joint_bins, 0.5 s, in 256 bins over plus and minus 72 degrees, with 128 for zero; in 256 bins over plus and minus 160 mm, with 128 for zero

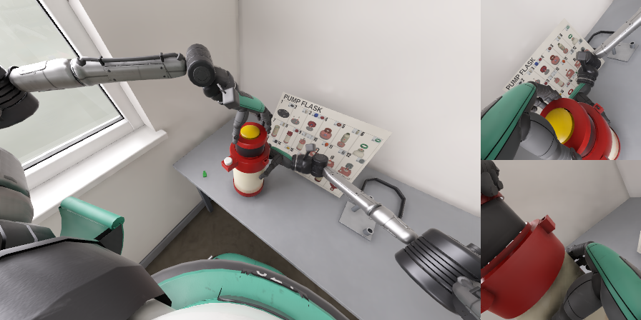R joints 47 18 -66 58 137 -49 -22, 463 103 858, -57 78 -26, 81 59 0, 96, tips 15 -18 120, 21 108 123, 4 107 125, -12 104 122, -28 101 104. L joints 102 63 -99 121 87 -51 15, 439 114 1020, -6 -4 -100, -70 72 2, 91, tips 15 5 125, 21 -100 125, 4 -103 126, -13 -99 121, -28 -97 106. Torso joints 295. Base. Head 19 48. Camera 106 26 1343, 57 22 -79, 32 -95 -2

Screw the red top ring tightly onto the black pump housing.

128 128 128 128 128 128 128 255 128 128 128 128 128 128 128 128 128 128 128 128 128 128 128 117 108 139 90 183 90 14 203 128 128 128 128 128 128 128 128 128 128 128 128 128 128 128 128 128 128 128 128 128
